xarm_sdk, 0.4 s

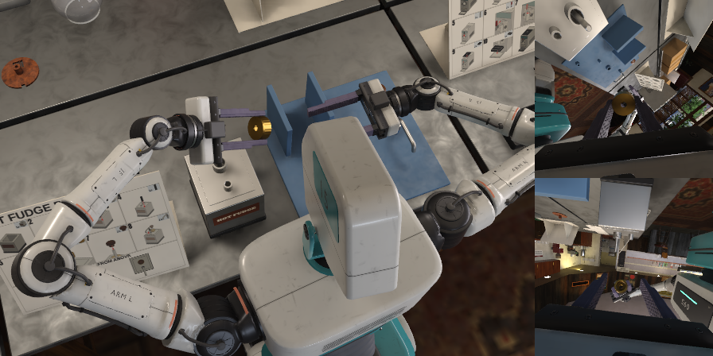R 377 -146 306, 12 99 -5, -99 13 2, 75. L 395 -6 377, 2 -83 -56, 82 -31 49, 49. Base. Camera -189 240 1460, 39 -18 -90, -42 -91 -1
right.set_servo_cartesian([377.3, -145.9, 305.6, 160.9, 87.0, -116.3])
right.set_gripper_position(499)
left.set_servo_cartesian([394.6, -6.0, 376.8, 139.1, 42.1, 39.1])
left.set_gripper_position(326)
base.move(0.0, 0.0, 0.0)

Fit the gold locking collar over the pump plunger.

right.set_servo_cartesian([371.8, -164.3, 283.5, 177.6, 77.2, -103.6])
left.set_servo_cartesian([403.7, 4.2, 377.9, 172.9, 45.1, 81.9])
left.set_gripper_position(260)
base.move(0.1, 0.0, 0.0)
